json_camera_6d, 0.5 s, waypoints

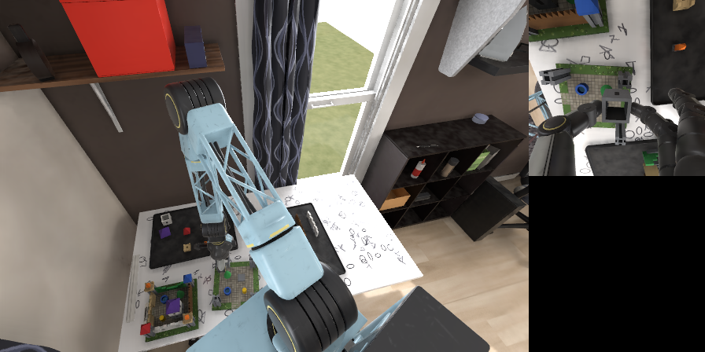R -180 373 1073, 0 70 72, -7 -72 70, 40, tips 0 -34 175, 30 94 176, 0 30 178, -30 95 177. Base. Camera 1165, 0 -69 -72
{"arm": {"position": [-0.180, 0.373, 1.073], "rotation": [-0.998, 0.052, -0.044, -0.068, -0.716, 0.695], "gripper": 0.040, "thumb": [0.000, -0.034, 0.175], "index": [0.030, 0.094, 0.176], "middle": [0.000, 0.030, 0.178], "ring": [-0.030, 0.095, 0.177]}, "base": [0.000, 0.000, 0.000]}

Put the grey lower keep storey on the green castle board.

{"arm": {"position": [-0.110, 0.427, 1.078], "rotation": [-0.998, 0.049, -0.040, -0.063, -0.712, 0.700], "gripper": 0.025, "thumb": [0.000, -0.021, 0.172], "index": [0.030, 0.095, 0.176], "middle": [0.000, 0.009, 0.172], "ring": [-0.030, 0.095, 0.177]}, "base": [0.000, 0.000, 0.000]}
